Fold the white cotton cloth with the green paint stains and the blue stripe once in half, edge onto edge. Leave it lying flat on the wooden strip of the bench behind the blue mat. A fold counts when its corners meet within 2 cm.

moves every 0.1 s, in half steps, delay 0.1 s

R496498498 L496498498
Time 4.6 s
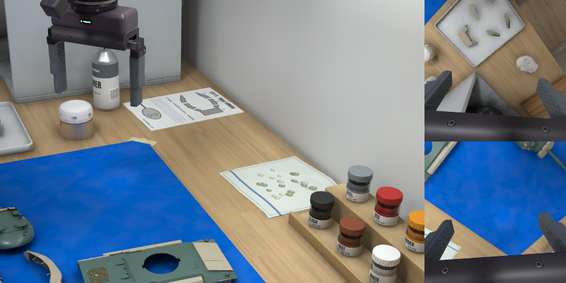C526 R462598481500600500406500533110e443498416 L374561552500600500406500533110e304464518

R514504496503500498500
R541510493511500495500
R564516492516500495500
R576522491516498495500
R577528490516498495500
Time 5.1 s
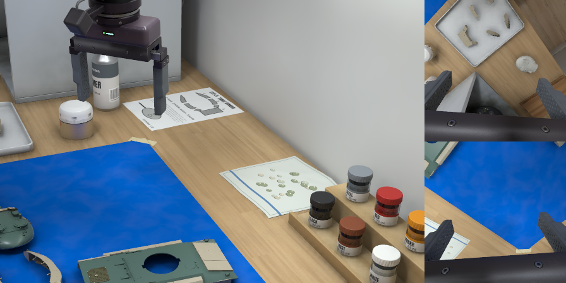C526 R473601480502600508405500533110e443496415 L374561552500600500406500533110e304464518

R577528490516500495500
R577530493517500493500
R576532491516500492500
R573532491514500493500
R574534492516500495500
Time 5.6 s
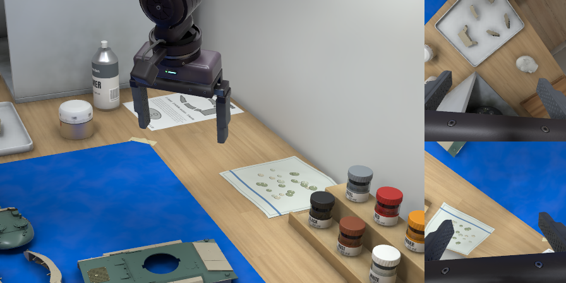C526 R495611478507597523405500532110e444502415 L374561552500600500406500533110e304464518

R574536492517500493500
R573538491516500492500
R567536492514500493500
R557536492514500493500
R536524496511500495500
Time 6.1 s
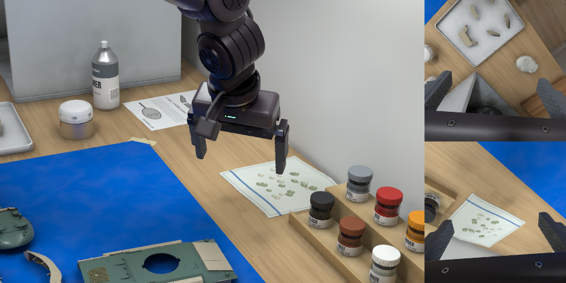C526 R516621477512592537405499531110e445523419 L375561552500600500406500533110e304464518

hold
hold
R493496497
R493496497
hold
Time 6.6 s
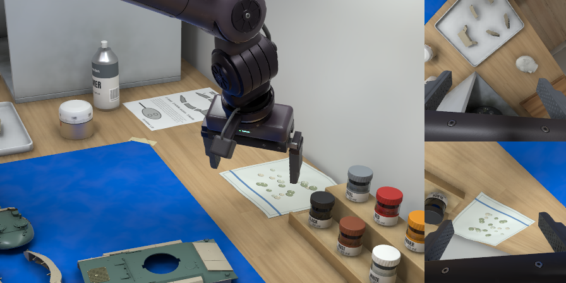C526 R520624477513591540405500531110e445530423 L374561552500600500406500533110e304464518

L499502498
L497504499
Re500508500 L496508498e507516500
R493494497e501510494 L496514498e506524498
Re501512494 L496518498e506528498
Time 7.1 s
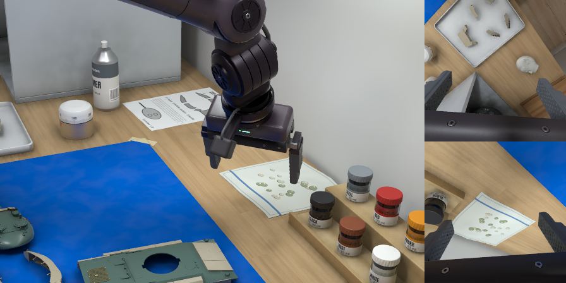C526 R520624477513591540405500531110e445530423 L374563552500600500406500533110e304465518

Re501510494 L497522499e506530498
Re502512492 L497528499e507534500
Re502514492 L496532498e507538500
Re502514492 L496534498e506540498
R493494497e502514492 L496536498e506542498
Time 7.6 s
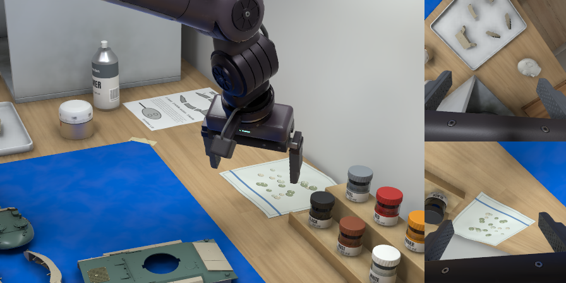C526 R520624477513591540405500531110e445532420 L375571552500600500406500533110e304473518

Re500512493 L496538498e507544500
Re500512493 L497540499e507546500
Re500514493 L497542499e507546500
Re498512494 L496542498e507546500
Re499512496 L496540498e507546500
